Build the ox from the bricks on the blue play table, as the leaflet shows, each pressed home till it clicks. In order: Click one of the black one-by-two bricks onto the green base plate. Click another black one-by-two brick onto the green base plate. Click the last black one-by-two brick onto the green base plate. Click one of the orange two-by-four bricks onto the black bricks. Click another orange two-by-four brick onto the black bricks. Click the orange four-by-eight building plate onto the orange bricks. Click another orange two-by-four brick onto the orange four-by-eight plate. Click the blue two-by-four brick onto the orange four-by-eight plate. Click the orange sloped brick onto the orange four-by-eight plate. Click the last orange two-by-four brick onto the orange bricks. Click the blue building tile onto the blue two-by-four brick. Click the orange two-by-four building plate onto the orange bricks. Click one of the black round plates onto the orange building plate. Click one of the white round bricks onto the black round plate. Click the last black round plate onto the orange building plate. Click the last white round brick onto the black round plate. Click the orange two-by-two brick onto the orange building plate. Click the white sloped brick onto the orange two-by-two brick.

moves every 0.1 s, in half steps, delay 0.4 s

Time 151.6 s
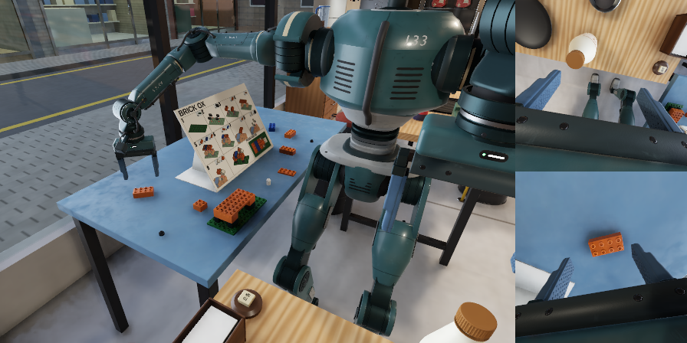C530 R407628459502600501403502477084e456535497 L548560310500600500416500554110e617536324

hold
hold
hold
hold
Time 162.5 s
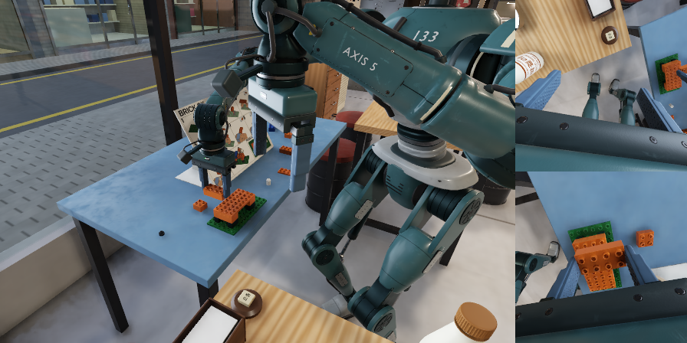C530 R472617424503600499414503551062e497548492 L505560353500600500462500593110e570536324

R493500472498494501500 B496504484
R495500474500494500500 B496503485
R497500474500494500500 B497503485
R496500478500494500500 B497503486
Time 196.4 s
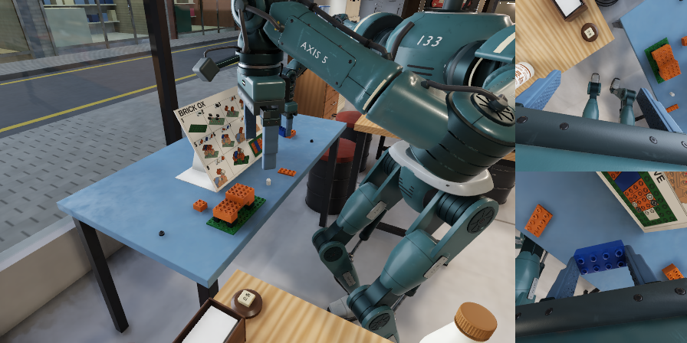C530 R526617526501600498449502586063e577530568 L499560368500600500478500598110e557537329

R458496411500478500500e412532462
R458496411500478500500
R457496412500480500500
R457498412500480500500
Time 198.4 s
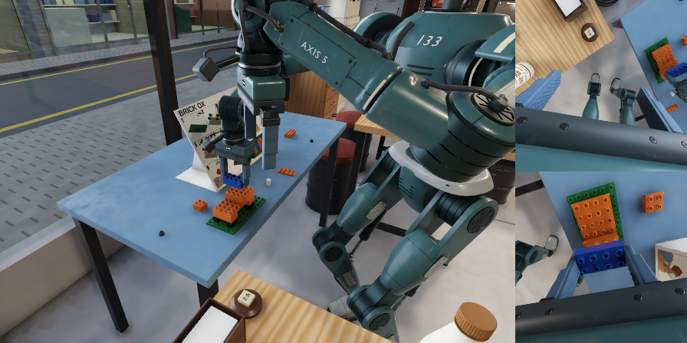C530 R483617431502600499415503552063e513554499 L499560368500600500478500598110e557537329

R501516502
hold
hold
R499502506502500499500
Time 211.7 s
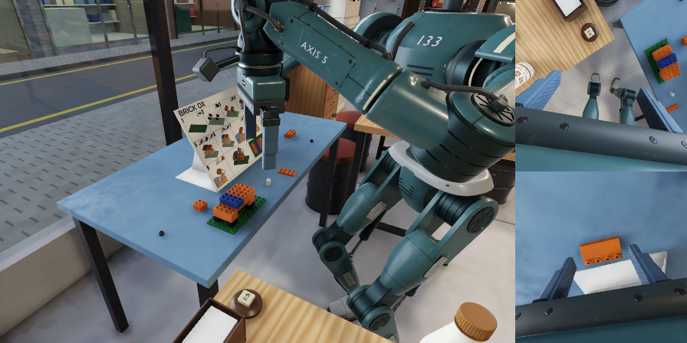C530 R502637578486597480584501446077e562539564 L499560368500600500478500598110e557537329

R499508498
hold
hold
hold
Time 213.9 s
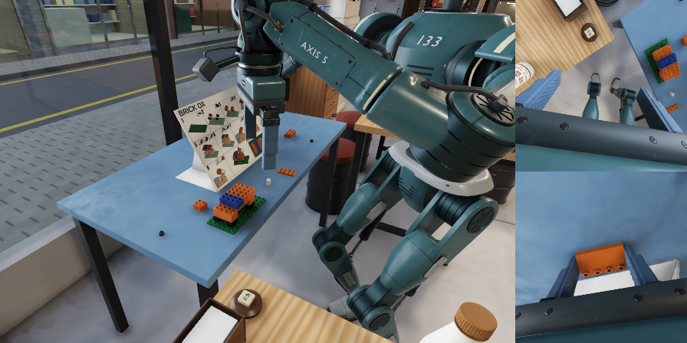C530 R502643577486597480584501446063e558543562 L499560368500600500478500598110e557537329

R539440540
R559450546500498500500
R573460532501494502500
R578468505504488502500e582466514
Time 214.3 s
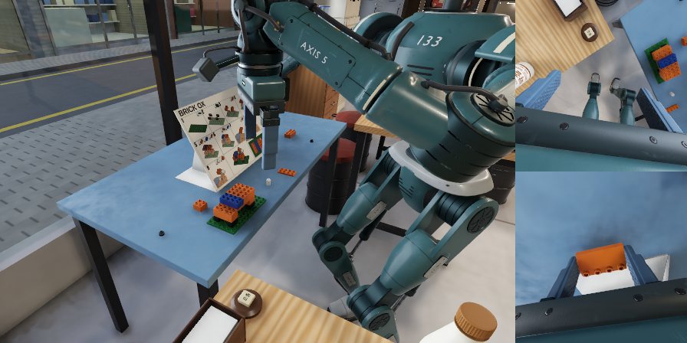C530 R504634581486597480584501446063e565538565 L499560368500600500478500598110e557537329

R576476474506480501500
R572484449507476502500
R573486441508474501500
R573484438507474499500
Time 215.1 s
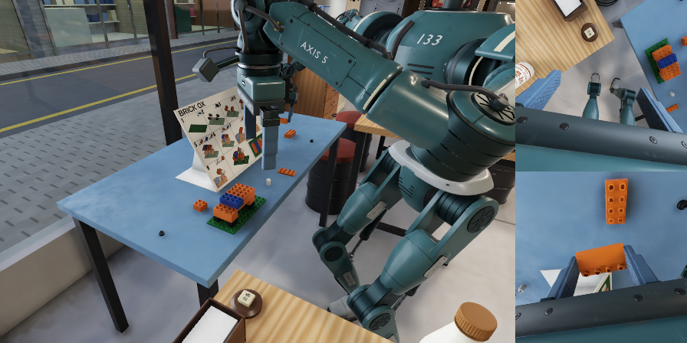C530 R534621575488598485594506467063e594522568 L499560368500600500478500598110e558537329

R482496425507464502500
R471500424507464502500
R465500426506464501500
R463498427504464502500
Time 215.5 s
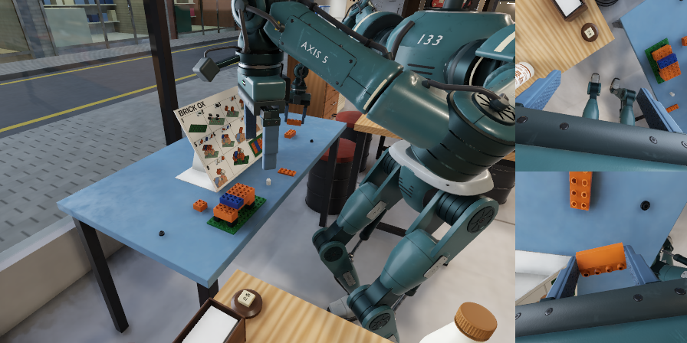C530 R542619560490599487599509489063e601515566 L499560368500600500478500598110e558537329

R463498427504464502500
R466498425506462501500
R465498426506462501500
R463496427506464501500
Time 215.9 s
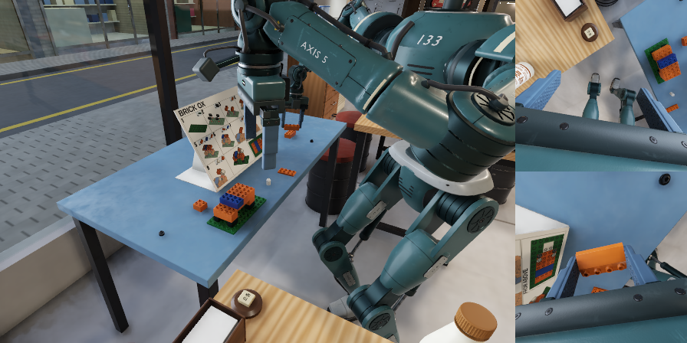C530 R536619545492599489598510516063e592517567 L499560368500600500478500598110e557537329

R465496429504464502500
R463496427504464502500
R465496426506464501500
R464496424504464499500
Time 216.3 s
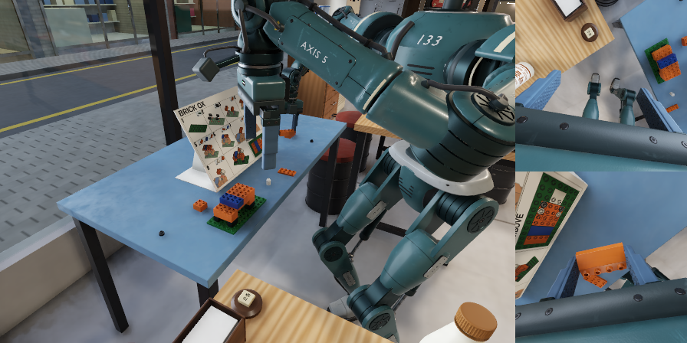C530 R528618529494599492590509542063e582523568 L499560368500600500478500598110e557537329

R465496426504464499500
R466498427504464499500
R466498427504462499500
R466498427504462499500e428540463
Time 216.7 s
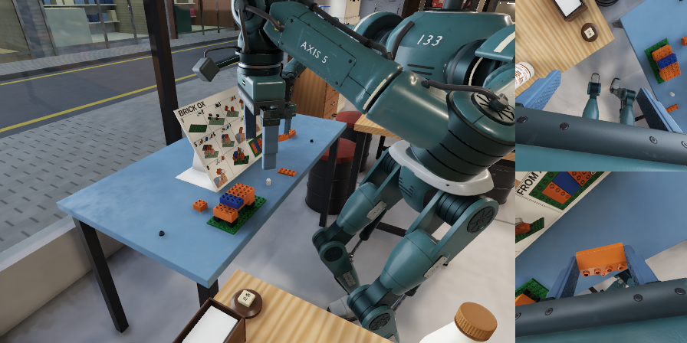C530 R521617513496600494576507565063e568533566 L499560368500600500478500598110e557537329

R465498426504464499500
R463500427504464499500
R466500430504464499500
R468500433503464498500
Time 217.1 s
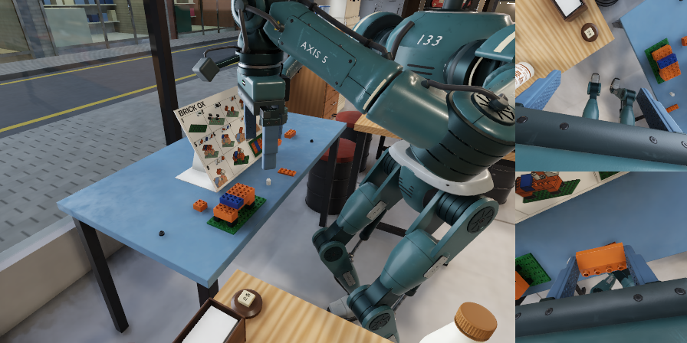C530 R515617500498600496558505581063e557541562 L499560368500600500478500598110e557537329

R471500437503464498500e443518446
R472500441505464496500
R473498443505464496500
R474500441505464496500
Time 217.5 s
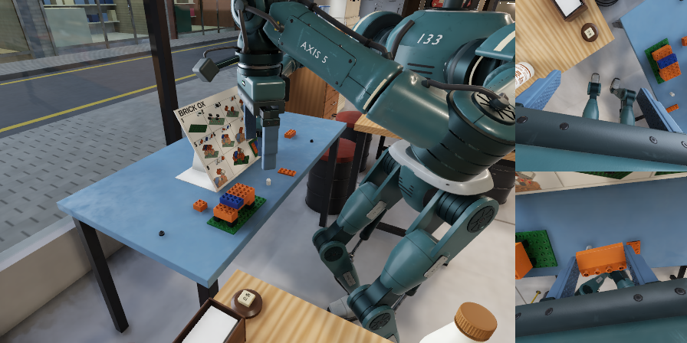C530 R507617483500600499532501595063e539550549 L499560368500600500478500598110e558537329

R474500441505464496500
R474502441505464496500
R472500441503464495500
R470498439503464495500
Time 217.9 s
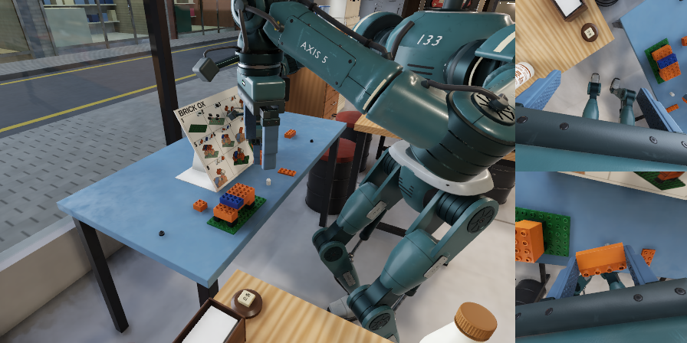C530 R501617471503600503506497600063e528553537 L499560368500600500478500598110e557537329

R472496441503464495500
R474498441503464495500
R474498441502464493500
R474500441502464493500
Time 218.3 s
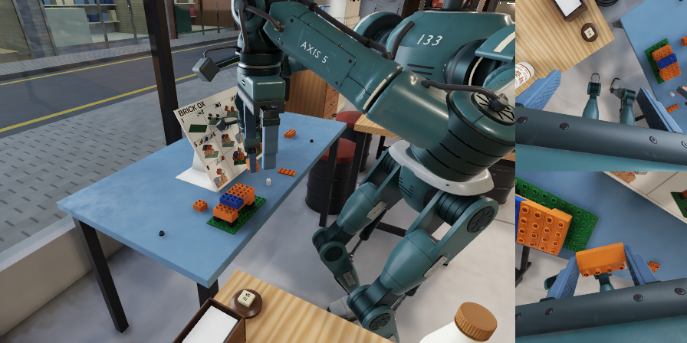C530 R496617460505600507483494598063e522555526 L499560368500600500478500598110e557537329

R473498443502464493500
R473498443502464493500
R472498441504464492500
R470498439504464492500
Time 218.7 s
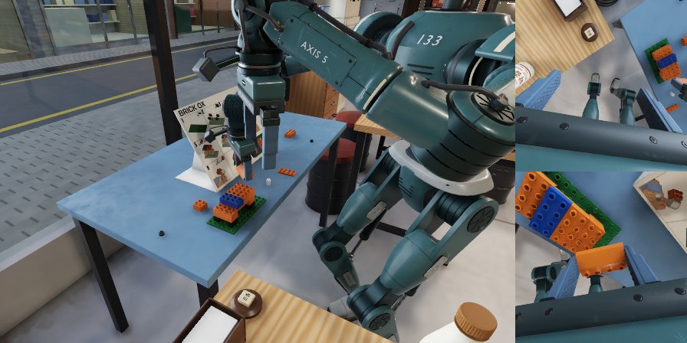C530 R489616446508599511454494589063e515555507 L499560368500600500478500598110e557537329

R473498440501464492500
R474500441501464492500
R473508445501466492500
R476520453501470492500
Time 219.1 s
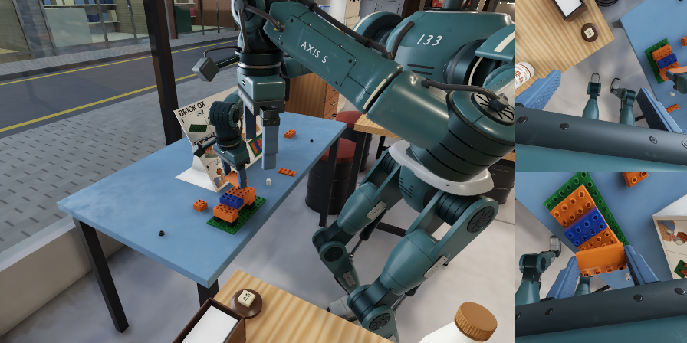C530 R484616435511598516434495575063e513554494 L499560368500600500478500598110e557537329

R486538473499480496500
R495552491
R498548501
R500534500
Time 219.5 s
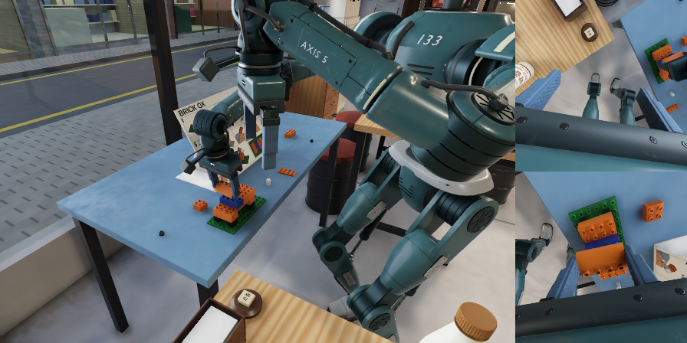C530 R478617423513597520418500557063e515553475 L499560368500600500478500598110e557537329

R500516500501500502500
hold
R500500500
hold
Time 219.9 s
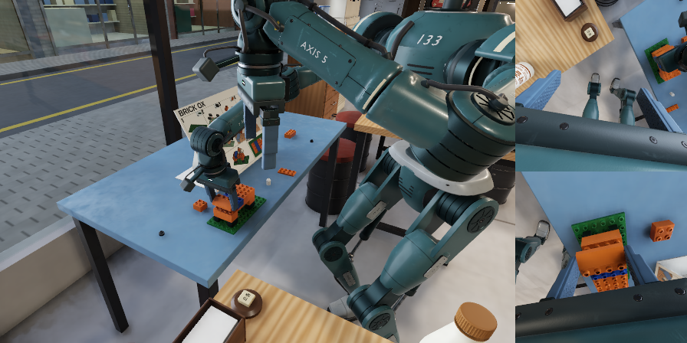C530 R477627421513597520414501551063e519557464 L499560368500600500478500598110e557537329

hold
R501500504499500498500
R501502507
R502504509
R502504506
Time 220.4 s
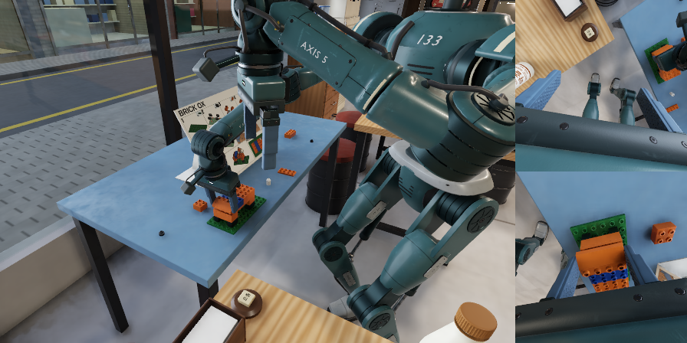C530 R477627421513597521414500551063e520557464 L499560368500600500478500598110e558537329

R501504504
R500504503
R500504500
R500504500
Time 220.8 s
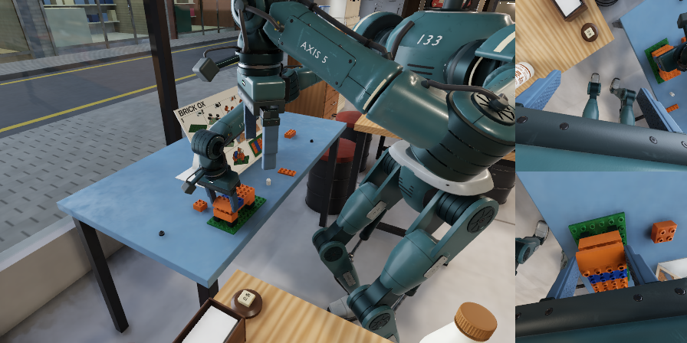C530 R478628422513597520414501551063e519557465 L499560368500600500478500598110e558537329

R500504500
hold
R500502500
hold
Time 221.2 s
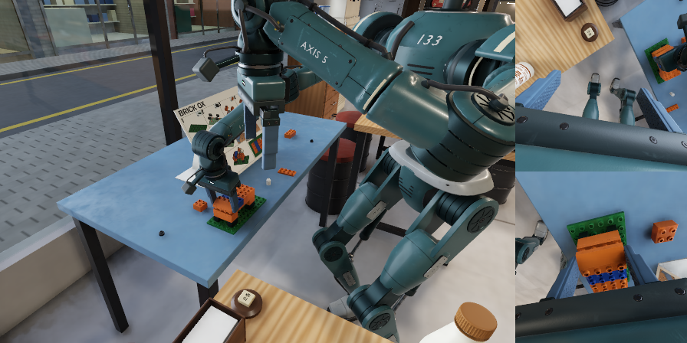C530 R478629422513597520414501551063e519558466 L499560368500600500478500598110e558537329

hold
hold
hold
hold
hold
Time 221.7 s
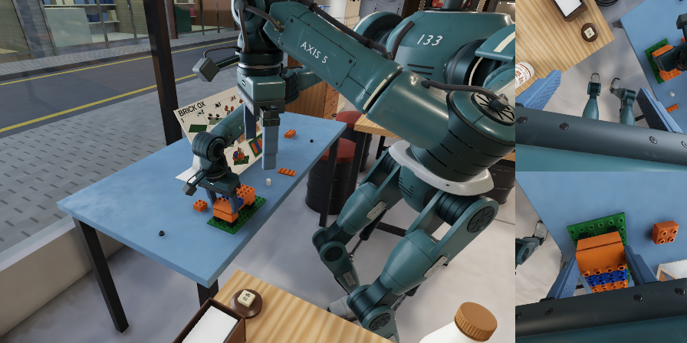C530 R478629422513597520414501551063e519558466 L499560368500600500478500598110e558537329

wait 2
R500502500
hold
R502504499
R500504500
R500506500
R500508500
R500510500
R500514500
R500516500
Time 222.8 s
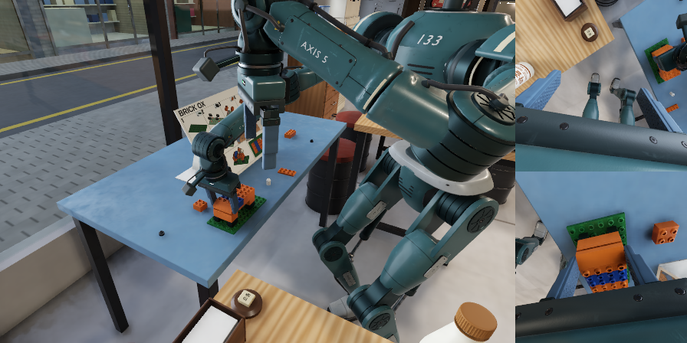C530 R478629422513597521414501551063e519558465 L499560368500600500478500598110e557537329

R499518498
R499520498
R500522500
R500524500
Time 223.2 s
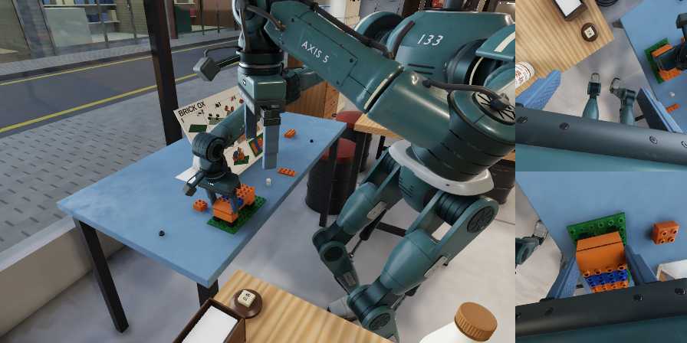C530 R478630422514597521414501551063e520558464 L500560368499600500478500598110e558537329

R500528500
R499526498
R499526498
hold
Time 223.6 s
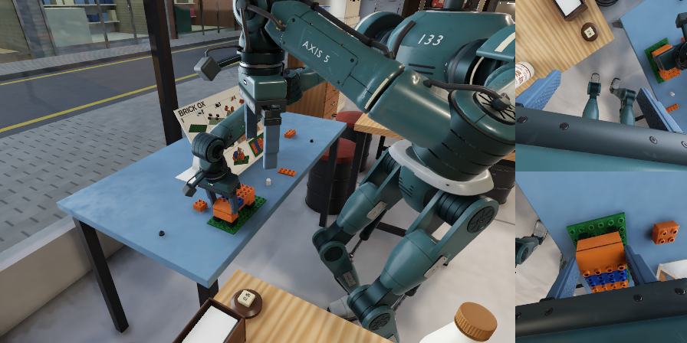C530 R478630422514597521414501551063e520558463 L500560368499600500478500598110e558537329

hold
R500524500
R503522500
R502518499
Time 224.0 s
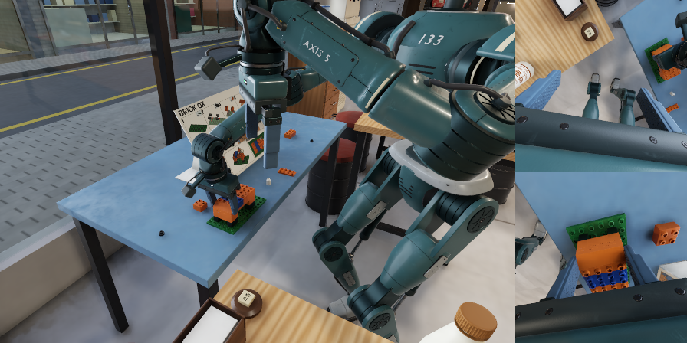C530 R477630422514597521414501551063e521558462 L500560368499600500478500598110e558537329

R502514499
R502512499
R502508499
R502504499
R502502499
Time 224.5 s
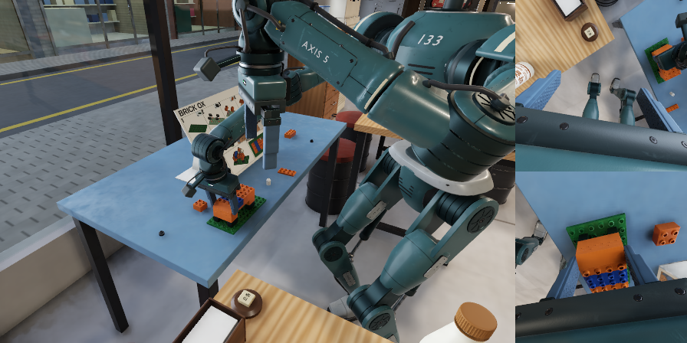C530 R477630422514597521414501551063e520558463 L500560368499600500478500598110e558537329

R502498499
R500496500
R500494500
hold
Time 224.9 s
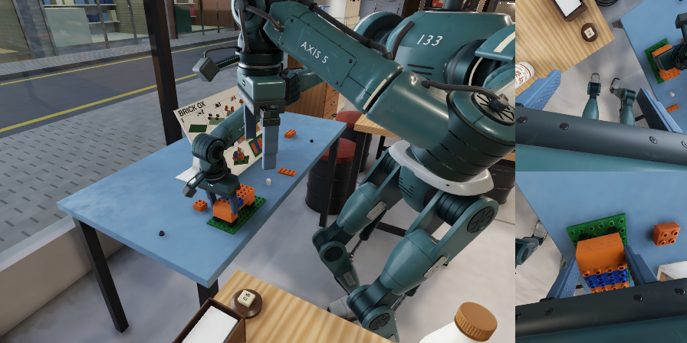C530 R478630422514597521414501551063e520558464 L499560368500600500478500598110e558537329

R500498500
hold
hold
hold
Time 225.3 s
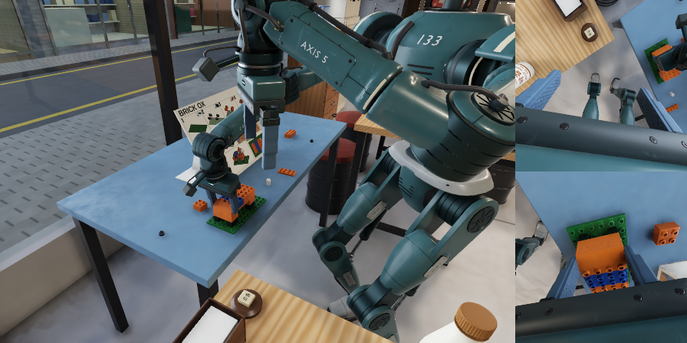C530 R478630422513597520414501551063e519558465 L499560368500600500478500598110e557537329

R500502500
R500504500500500500515
hold
hold
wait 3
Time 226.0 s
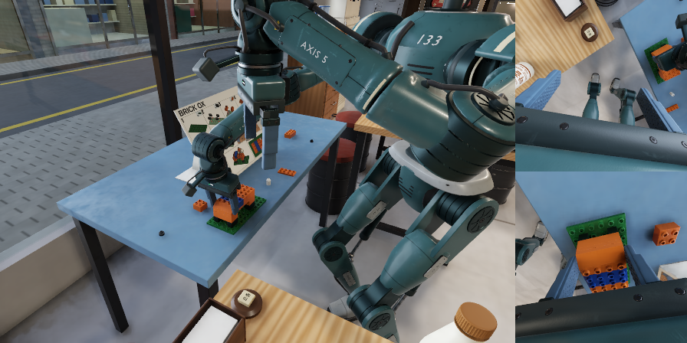C530 R478630422513597520414501551073e519558465 L499560368500600500478500598110e557537329

R500486500
R500470500
R501446504
R505436513497500500497
R515446542494500502507
R527470567492500503504
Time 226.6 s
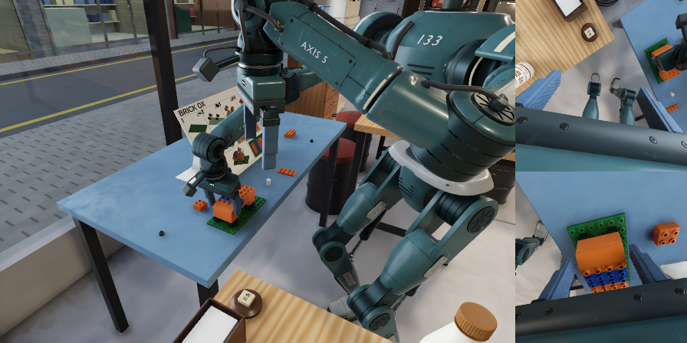C530 R478628422513597520414501551078e518557467 L499560368500600500478500598110e558537329

R534488583492500503500
R538498587491500502497
R539502589490500503500
R538502587490500503497
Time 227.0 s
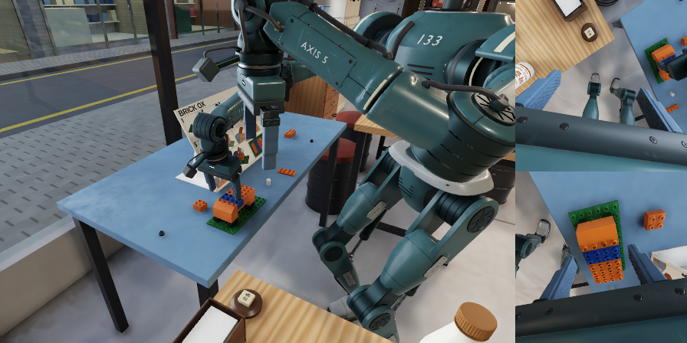C530 R480617428511598518414501551074e513553485 L499560368500600500478500598110e558537329

R538502587492500503500
R537502586492500503500
R537500586491500505500
R537500586490500503495
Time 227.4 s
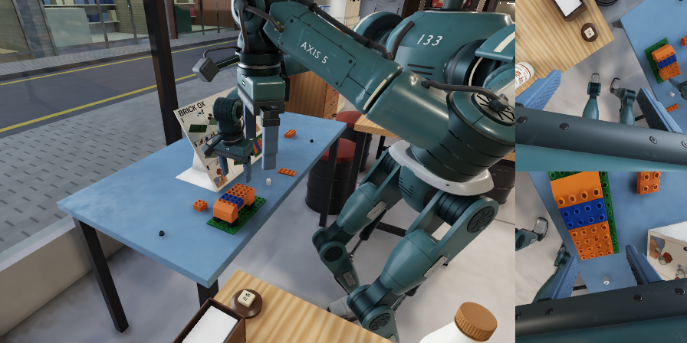C530 R487616444508599511414501551068e514553505 L499560368500600500478500598110e558537329

R538502584491500502500
R538504584494500502500
R538504584497500502500
R535504584
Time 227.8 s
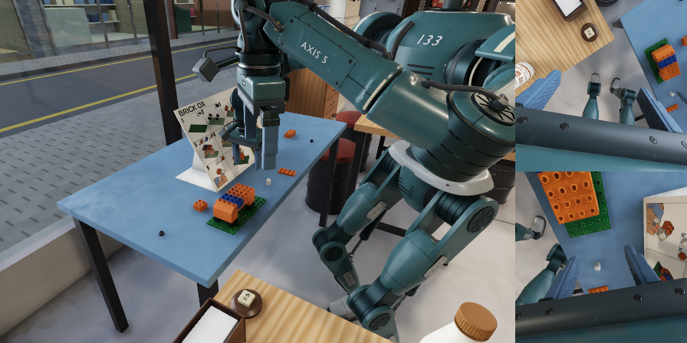C530 R496616464504600504414502551061e525551533 L499560368500600500478500598110e558537329

R537504583
R538504584499502498496
R541506585
R542506586500500500495
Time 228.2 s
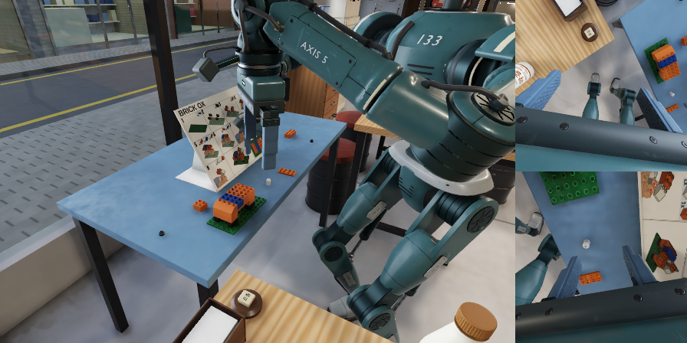C530 R504617482502600500414502551060e538547549 L499560368500600500478500598110e558537329

R542506586500500500505
R542506586
R542508586
R545508587502500499505
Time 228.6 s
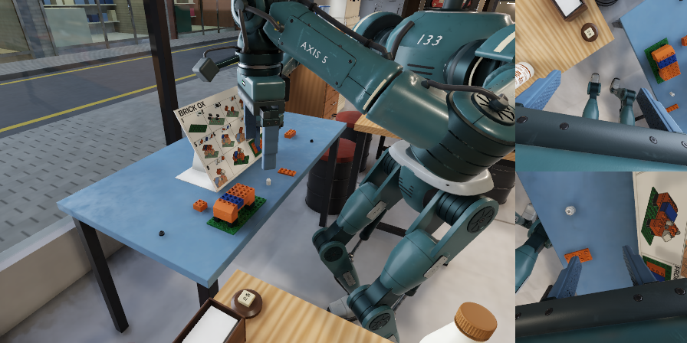C530 R512618500503600499414503551060e554541560 L499560368500600500478500598110e558537329

R543506588
R542506586500502500500e573464512
R541504585
R540502583
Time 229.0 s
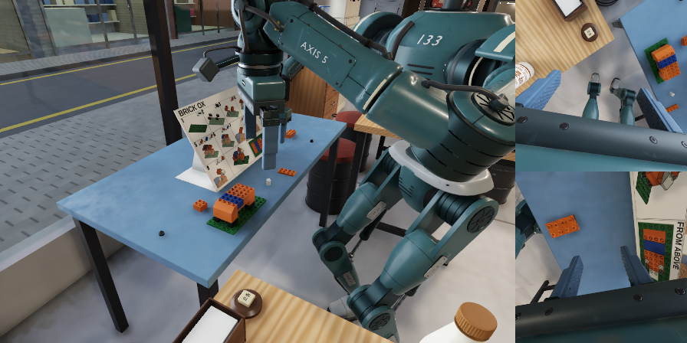C530 R521619519502600499414503551053e570533567 L499560368500600500478500598110e558537329

R540504583
R540504583500500500503
R535506584e543478497
R531508585500500500495
